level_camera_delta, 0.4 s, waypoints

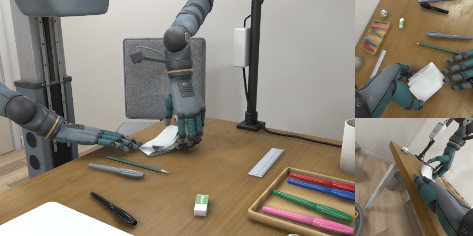R -195 385 838, 27 96 7, 93 -28 25, 30, tips 55 104 74, 27 143 97, 4 154 101, -18 145 97, -40 123 85. L -11 311 860, -19 92 36, -39 -40 83, 72, tips 15 -3 124, 21 -90 125, 4 -91 125, -12 -91 121, -27 -90 109. Camera 1085, 0 30 95, 100 2 0

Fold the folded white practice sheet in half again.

R497504499500500502485t501500500i500500500m501490510r500500500 L496503507500500500499t500500500i500500500m500500500r500500500l499498499
